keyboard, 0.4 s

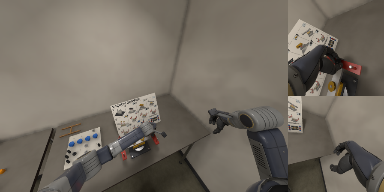R 366 436 298, 0 100 0, 33 0 94, 44, tips 15 18 124, 24 76 125, 6 76 125, -10 40 66, -22 39 59. L 64 682 410, -1 100 0, -36 -1 -93, 13, tips 26 -33 123, 23 -64 125, 5 -58 124, -10 -41 57, -21 -40 52. Base. Camera 805, 0 61 79, 100 0 0

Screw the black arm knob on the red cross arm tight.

R> d1 L> d1 e33 x13 thumb -4 -1 -1 middle 0 3 -1 ring 0 -1 -1 B 0 0 -0.1
